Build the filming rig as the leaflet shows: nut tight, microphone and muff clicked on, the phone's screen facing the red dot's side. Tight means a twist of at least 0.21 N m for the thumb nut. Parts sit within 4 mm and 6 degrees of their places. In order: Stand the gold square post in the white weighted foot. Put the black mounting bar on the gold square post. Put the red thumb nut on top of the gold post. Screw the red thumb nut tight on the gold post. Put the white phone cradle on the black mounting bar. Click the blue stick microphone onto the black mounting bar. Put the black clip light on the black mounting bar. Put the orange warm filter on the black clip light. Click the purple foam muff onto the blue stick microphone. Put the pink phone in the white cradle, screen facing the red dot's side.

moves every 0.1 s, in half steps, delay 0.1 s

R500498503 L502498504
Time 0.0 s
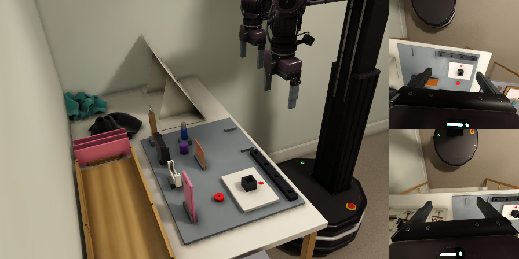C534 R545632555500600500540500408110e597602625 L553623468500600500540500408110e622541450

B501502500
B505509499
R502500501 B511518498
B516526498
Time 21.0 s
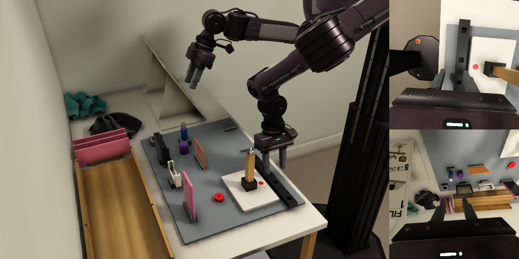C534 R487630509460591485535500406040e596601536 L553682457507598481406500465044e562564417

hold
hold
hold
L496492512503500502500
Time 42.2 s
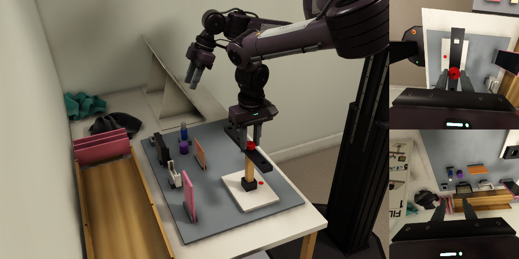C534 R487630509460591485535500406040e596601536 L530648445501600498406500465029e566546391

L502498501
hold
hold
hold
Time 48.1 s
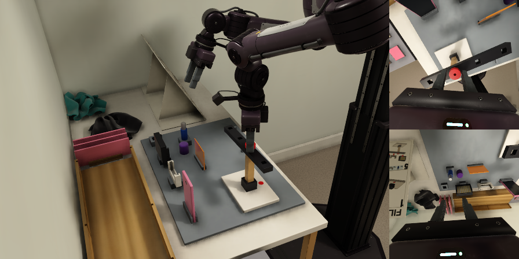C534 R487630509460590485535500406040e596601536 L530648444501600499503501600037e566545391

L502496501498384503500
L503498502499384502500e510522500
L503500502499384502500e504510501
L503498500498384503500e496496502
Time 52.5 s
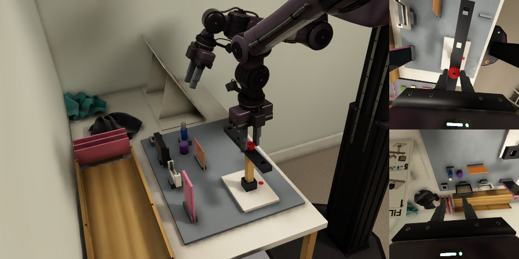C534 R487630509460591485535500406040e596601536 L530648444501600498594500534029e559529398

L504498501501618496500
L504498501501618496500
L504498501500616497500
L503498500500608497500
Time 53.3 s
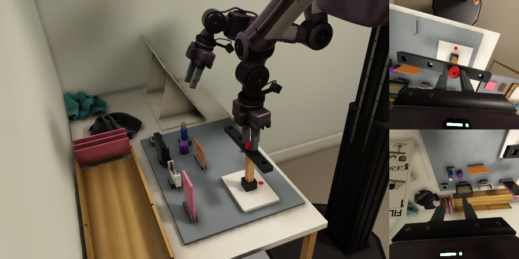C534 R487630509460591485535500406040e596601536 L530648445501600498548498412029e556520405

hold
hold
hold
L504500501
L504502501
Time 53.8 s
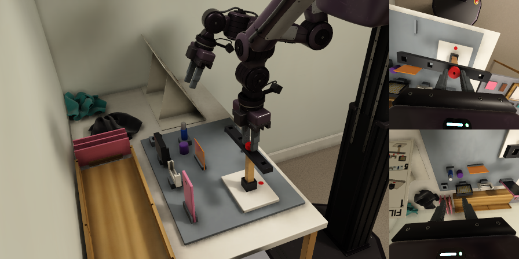C534 R487630509460591485535500406040e596601536 L530648444501600499547498412029e556520405

hold
hold
R501494498 L503498500500500500500
hold
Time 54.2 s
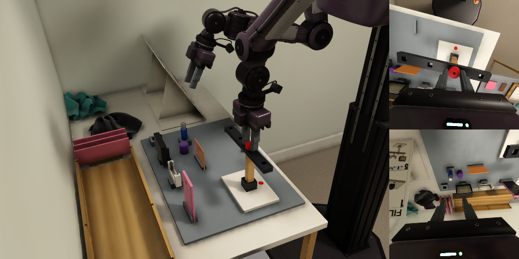C534 R488630509460591485535500406040e596601536 L530648444501600498547498412029e556520405

hold
hold
L503498500500500500515
L503498500500500500508
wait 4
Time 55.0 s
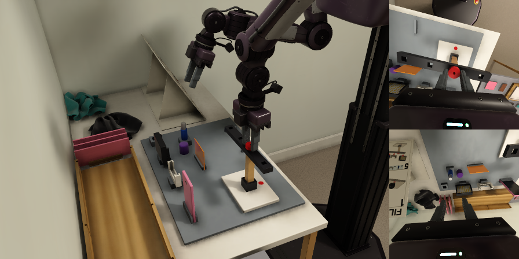C534 R487629509460591485535500406040e595601536 L530648444501600499547498412029e556520405

hold
hold
L502498501500482500500
L502502501497436500500
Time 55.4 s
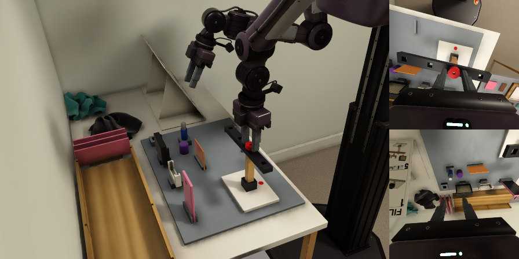C534 R487629509460591485535500406040e595601536 L530647444501600498549498413037e556520405

L502506501497398500500
L500504500498386503500e517554463
L501500498499384504500
L502500497499384504500
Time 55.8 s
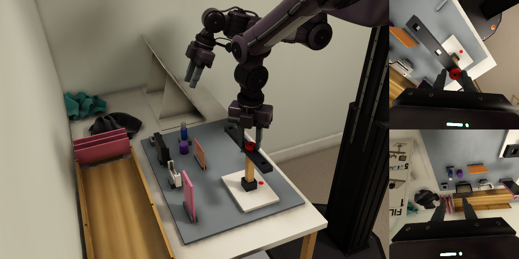C534 R487629509460591485535500406040e595601536 L530648445502600498596498470037e558528400

L501500498498384503500
L503498500499384502500
L503498502499384502500
L503500500499384502500
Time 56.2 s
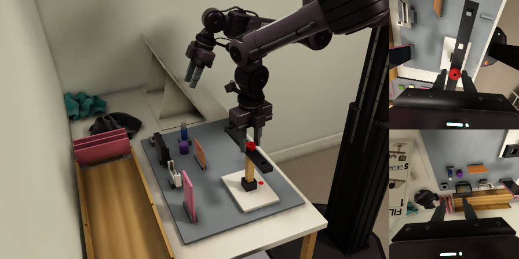C534 R487629509460591485535500406040e595601536 L530648444501600498582500557037e562537394

L503500500498384503500
L503498500498384503500e512526494
L503498502498386503500
L503500500498384503500
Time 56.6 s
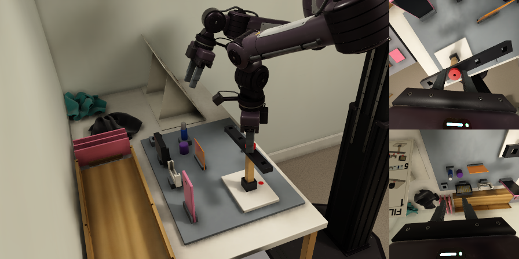C534 R487629508460590485535500406040e595601536 L530648444501600498507502600037e565544392

L503500500499384502500
L503500500499384502500e512526497
L503500500498384503500
L503500500498384503500e510518500
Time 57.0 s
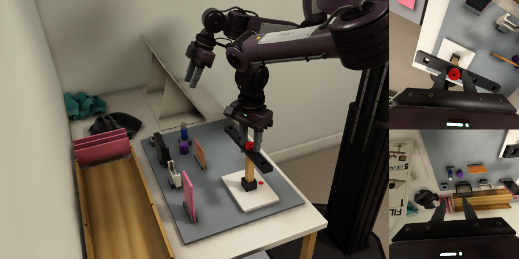C534 R487629509460591485535500406040e595601536 L530648444501600498427502568037e569551390

L504500501499384502500e499500502
L500498503499384502500e496496502
L500496503498384503500e496498505
L502498501498384503500e498496503
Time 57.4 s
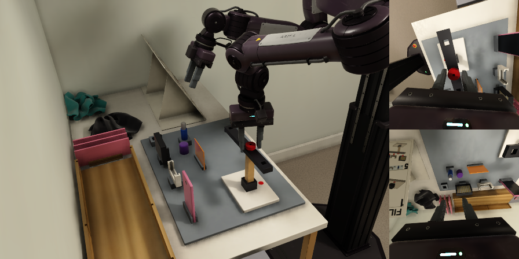C534 R487629508460591485535500406040e595601536 L530648444501600498401501484037e570553390

L502498501499386502500e499500502
L503498500499384502500e498498503
L503498500498384503500e499500502
L503498500498384503500e499498502
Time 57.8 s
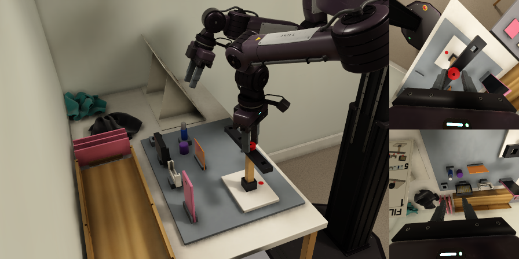C534 R487629509460591485535500406040e595601536 L530648444501600498450499413037e569552390

L503500500499384502500e503506500
L500498500500384503500
L503498500499402502463
L503500500499448502500
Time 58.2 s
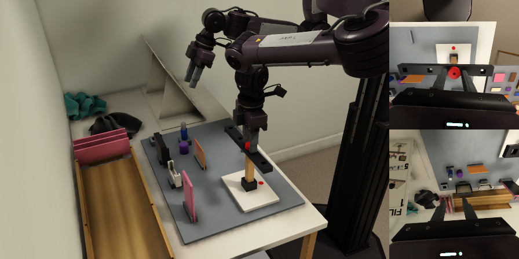C534 R487629509460591485535500406040e595601536 L530648444501600498526498403037e571554390

hold
hold
hold
L503498500
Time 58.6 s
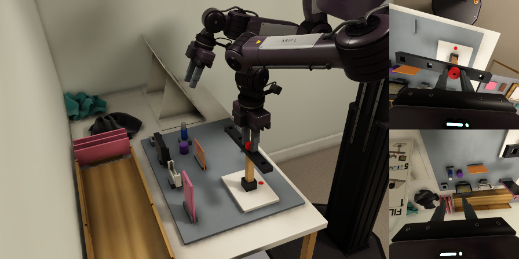C534 R487629509460591485535500406040e595601536 L530648444501600498547497412029e571556390

L503498500500518500500
L502498501501564498500e488478503
L502498501501602498500
L502498501501614498500
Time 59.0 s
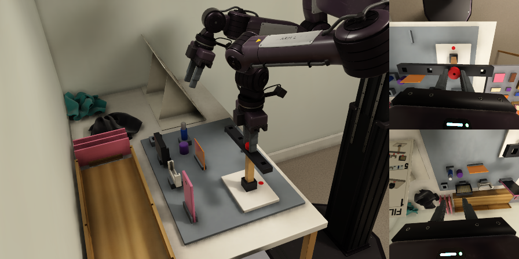C534 R487629508460590485535500406040e595601536 L530648444501600498516498401029e570554390

L503498500500616497500
L503498500500616497500e481464506
L503498500501616498500
L503498500501616498500
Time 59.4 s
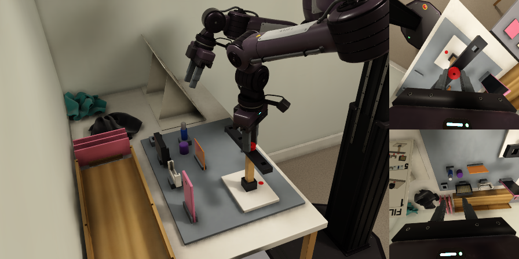C534 R487629509460591485535500406040e595601536 L530648444501600498433499426029e567548391

L503498500500616497500
L503498500500616497500e481464516
L503498500502616497500
L503498500502616497500
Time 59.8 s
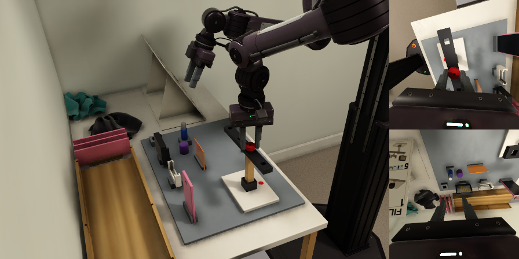C534 R487629508460590485535500406040e595601536 L530648444500600498400500495029e564541393

L503496500500616497500e483464520
L501496498500616497500
L501496498500616497500
L503496500501616498500e493486510
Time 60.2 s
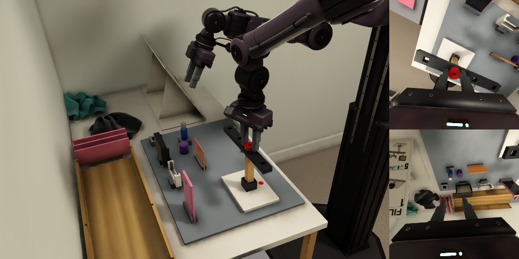C534 R487629509460591485535500406040e595601536 L530649445501600499443502582029e560533396

L503496500501616498500e499498504
R503498500 L501496498501616498500
L501498498501616498500e495498506
Re496500499 L502498501501616498500e501508498
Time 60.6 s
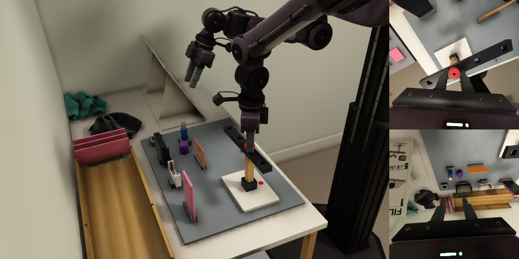C534 R487629509460591485535500406040e595601536 L530648444501600498529501596029e559530398

L502496501501616498500e502508497
L502498501501616498500e504504498
L504498501502616497500e498498503
Re496500499 L504496501502616497500e496494505
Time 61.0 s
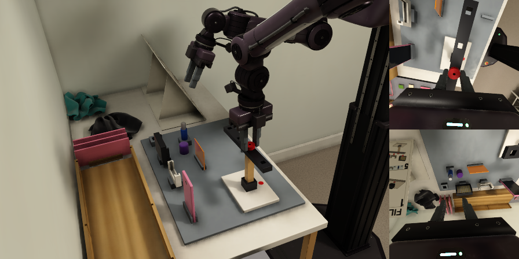C534 R487629509460591485535500406040e595601536 L530648444501600498588500548029e559531398

L504496501502616497500e500498503
L503498500501616498500e497492508
L503498500501616498500
L503498500500614497500
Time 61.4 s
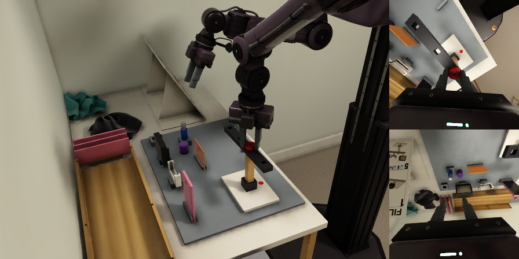C534 R487629509460591485535500406040e595601536 L530648444501600498587499451029e559529398

L503498502500598497500e479452549
L503498500500554497500
hold
hold
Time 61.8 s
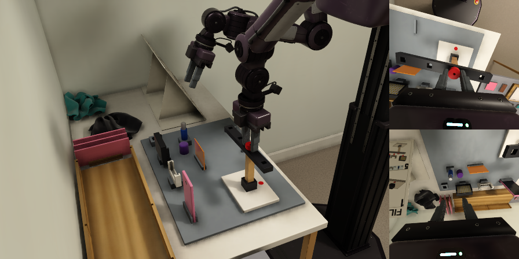C534 R487629509460591485535500406040e595601536 L530649445502600498547498412029e556521405

hold
hold
hold
L504496498
hold
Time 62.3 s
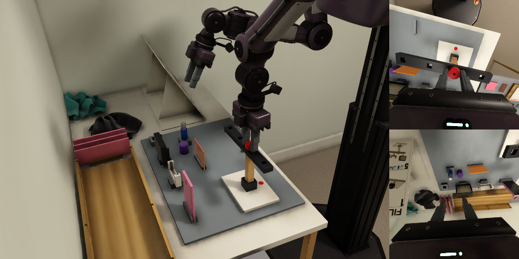C534 R487629509460591485535500406040e595601536 L530648445502600499547498412029e556521405

hold
L502496497499500502514
L502496497499500502508
L503498500498500499500
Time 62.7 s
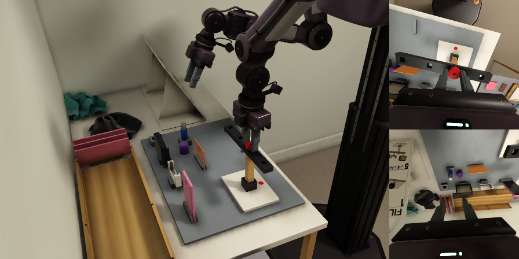C534 R487629509460591485535500406040e595601536 L530648444501600498547498412029e556521405

hold
hold
hold
hold
